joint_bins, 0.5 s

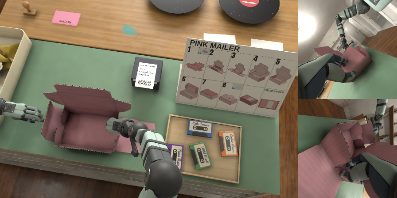R joints 133 18 7 103 -22 -9 -93, 547 -140 33, 37 -4 -93, 15 99 2, 0, tips 14 31 105, 20 40 105, 4 42 104, -10 44 102. L joints 99 42 55 62 -11 -76 -96, 554 175 85, -6 -52 -85, 10 84 -53, 37, tips 18 -30 104, 18 -86 105, 4 -75 99, -10 -64 94. Torso joints 618. Base. Camera 224 -263 1100, 38 0 -92, 1 -100 1

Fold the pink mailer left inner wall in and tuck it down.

128 128 128 128 128 128 128 0 128 128 128 128 128 128 128 128 128 128 128 128 134 123 126 144 129 146 133 130 128 128 128 128 127 128 128 126 129 128 125 130 128 128 128 128
